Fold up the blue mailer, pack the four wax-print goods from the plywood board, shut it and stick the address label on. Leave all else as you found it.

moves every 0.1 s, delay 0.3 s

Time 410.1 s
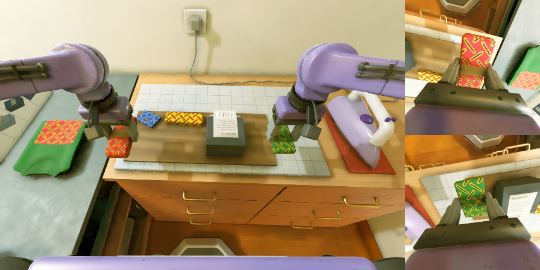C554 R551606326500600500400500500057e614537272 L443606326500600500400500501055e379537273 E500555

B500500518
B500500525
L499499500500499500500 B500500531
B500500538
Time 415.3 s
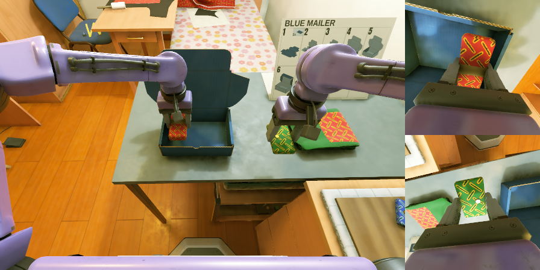C554 R551606326500600500400500500057e613537272 L477629352499600499400499500055e415544305 E500555

R497500502 L500513500500500500515
R480501512 L500504500500500500510
R460502523 L500500499
R444504532e450484545 L499493500
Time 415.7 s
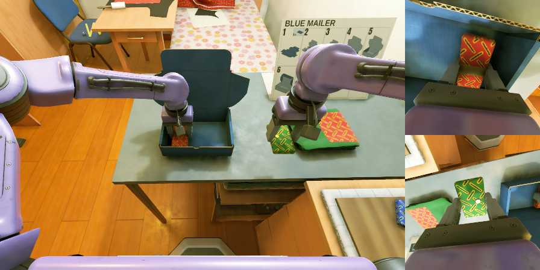C554 R551606326500600500400500500057e613537272 L477642352500600500400500500057e417548308 E500555

R436505536e444489548 L499482500
R434506536e442496546 L499461500
R435508535e441501542 L500441498
R438514533e442508539 L495429494
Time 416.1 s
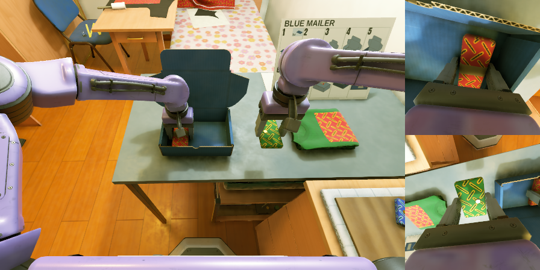C554 R539607334501600499400501500057e600532285 L477641352499600500400499500065e417547307 E500555

R443520531e446514535 L487428488
R452526527 L469443477
R462530522 L453461466e450481461
R475539514 L441476457e440490455
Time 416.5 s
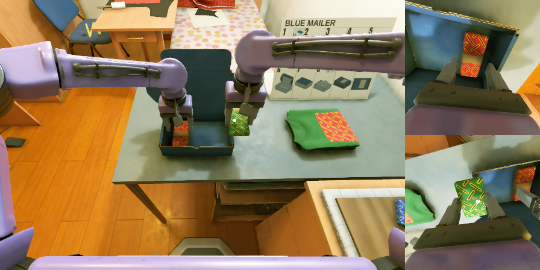C554 R519610345501600499400501500057e580533298 L476623351500600500400500500065e413538302 E500555

R487547507 L437482453e437499450
R495553502 L436485451e437507445
R499554500 L440488453
R501548500 L457492466
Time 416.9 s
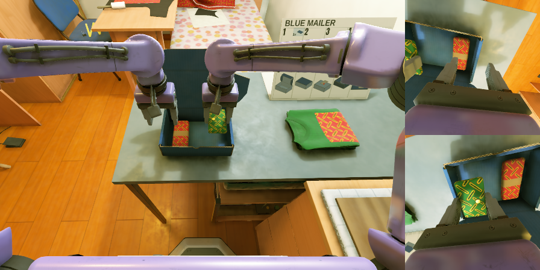C554 R508619351500600499400500500057e572538304 L464611343500600500400500500065e401533292 E500555

R501540500 L476497480
R501526500
hold
hold
